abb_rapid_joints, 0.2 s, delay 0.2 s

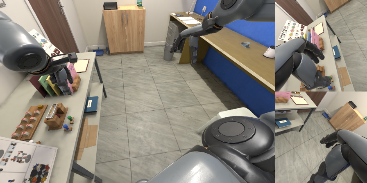R joints 47 147 -58 115 -39 44 162, 425 -436 376, -1 0 -100, 100 0 -1, 96, tips 17 -13 122, 29 106 123, 6 107 125, -18 107 121. L joints 133 59 -116 106 -84 52 -115, 535 33 320, -1 0 -100, -100 10 1, 47, tips 17 -15 123, 26 -78 125, 6 -79 125, -13 -40 67. Torso joints 614. Base. Camera 125 -40 620, 60 -35 -72, -49 -87 0
T_ROB_R: MoveAbsJ [46.8,146.7,-57.7,115.3,-39.3,43.9,161.5], vmax, fine, tool0;
T_ROB_R: g_MoveTo 96.0;
T_ROB_R: Set_thumb [16.8,-12.6,122.0];
T_ROB_R: Set_index [29.1,106.0,123.5];
T_ROB_R: Set_middle [5.6,106.9,124.6];
T_ROB_R: Set_ring [-18.0,106.8,121.1];
T_ROB_L: MoveAbsJ [132.9,59.1,-116.4,105.9,-83.6,51.8,-115.0], vmax, fine, tool0;
T_ROB_L: g_MoveTo 47.1;
T_ROB_L: Set_thumb [17.2,-14.8,123.2];
T_ROB_L: Set_index [26.4,-78.1,124.7];
T_ROB_L: Set_middle [5.6,-78.7,124.8];
T_ROB_L: Set_ring [-13.1,-40.2,66.5];
Set_torso [614.4];
Set_base [0.0,0.0,0.0];

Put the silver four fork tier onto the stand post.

T_ROB_R: MoveAbsJ [46.0,146.0,-56.9,114.9,-39.6,43.8,162.1], vmax, fine, tool0;
T_ROB_L: MoveAbsJ [132.4,58.9,-116.5,105.3,-83.5,51.5,-115.5], vmax, fine, tool0;
T_ROB_L: g_MoveTo 47.3;
T_ROB_L: Set_thumb [17.3,-14.8,123.2];
T_ROB_L: Set_index [26.1,-78.8,124.6];
T_ROB_L: Set_middle [5.6,-78.6,124.9];
T_ROB_L: Set_ring [-13.3,-40.2,66.7];
Set_base [8.5,0.0,1.1];
